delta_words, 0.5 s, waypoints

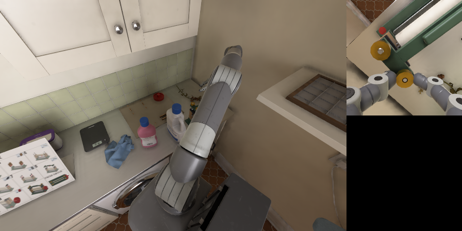R 321 638 775, -8 100 1, -98 -8 16, 23, tips 0 -23 176, 30 125 156, 0 23 179, -30 125 157. Base. Head -49 49. Camera 861, 0 76 65, 100 0 0

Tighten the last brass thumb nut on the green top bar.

R left 2 up 1 away 1 tipnear 1 cw 39 tipright 3 close 18t500512496i500488509m500483494r500489509 B500500500 E501500
